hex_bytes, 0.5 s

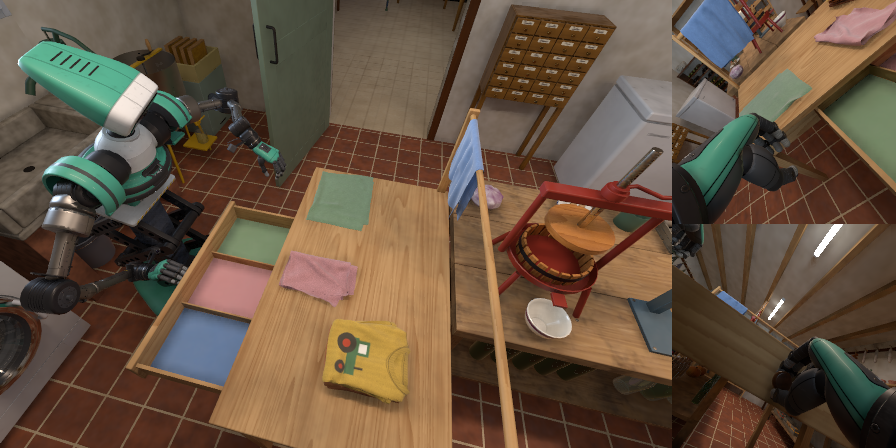R -500 1022 595, 92 36 -17, 35 -93 -7, 17, tips 16 25 124, 20 58 126, 4 56 126, -12 51 122, -28 52 109. L -221 849 970, 6 100 -2, -95 7 31, 31, tips 15 -24 125, 21 -69 126, 4 -70 125, -13 -70 122, -27 -72 109. Base. Camera 1732, 4 76 64, 100 -5 0

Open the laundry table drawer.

8047C27648207ED7F5FC47F97F480680780E802800800800800800800800800800800800800800800800ACA800800800800800800800800800800800800800800800800800800
